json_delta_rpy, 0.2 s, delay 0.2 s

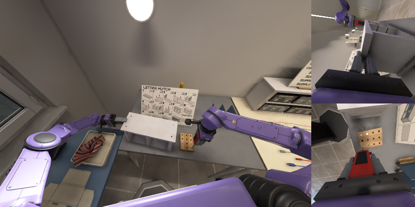R 323 -292 195, 0 -1 -100, 95 -31 0, 46. L 531 119 164, -24 -97 0, 0 0 -100, 16. Base. Head -10 48. Camera 127 -14 756, 66 -12 -74, -17 -98 0

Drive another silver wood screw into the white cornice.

{"right": {"position": {"x": 0.6, "y": 0.3, "z": -1.2}, "grip": 0.38}, "left": {"grip": 0.00}}
